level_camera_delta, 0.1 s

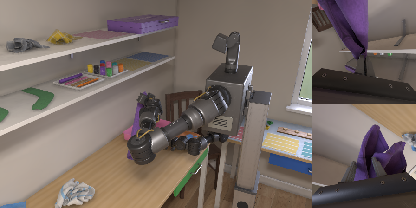R -19 879 1570, -90 8 43, -28 64 -71, 46. L -62 576 1494, -31 9 95, -84 -50 -23, 4. Base. Camera 1152, 1 38 92, 100 -2 0

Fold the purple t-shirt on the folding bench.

R499499501500500500500 L500500500500500500496
